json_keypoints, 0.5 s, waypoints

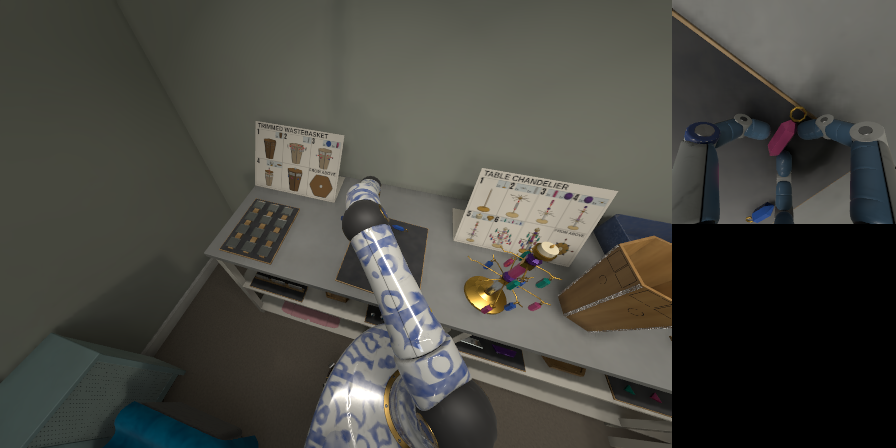R 585 261 830, 0 0 -100, 99 13 0, 34, tips 0 -25 133, 22 12 132, -22 13 133. Base. Head 20 52. Camera 11 177 1607, 58 21 -79, 34 -94 0
{"arm": {"points": [584.7, 261.2, 950.3, 557.7, 257.5, 830.3, 611.4, 264.7, 830.3], "thumb": [0.0, -25.0, 132.7], "index": [21.7, 12.3, 132.5], "middle": [-21.9, 12.7, 132.8]}, "base": [0.0, 0.0, 0.000], "head": [0.348, 0.908]}

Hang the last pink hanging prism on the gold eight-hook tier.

{"arm": {"points": [584.7, 261.4, 946.6, 561.7, 258.2, 826.6, 608.0, 264.5, 826.6], "thumb": [0.0, -20.0, 132.5], "index": [17.8, 10.3, 132.4], "middle": [-17.8, 10.6, 132.4]}, "base": [-0.1, -0.3, 0.000]}
